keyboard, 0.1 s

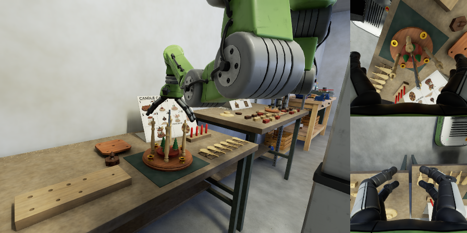R 617 140 1021, 0 100 0, -74 0 -67, 46, tips 18 -31 147, 18 31 146, -18 31 146, -18 -31 146. L -14 178 734, -2 100 1, -95 -3 32, 126, tips 18 97 132, 18 -100 130, -18 -101 130, -18 101 130. Base. Camera 1160, 1 22 97, 100 -5 0

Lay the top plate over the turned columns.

L> thumb 0 0 -1
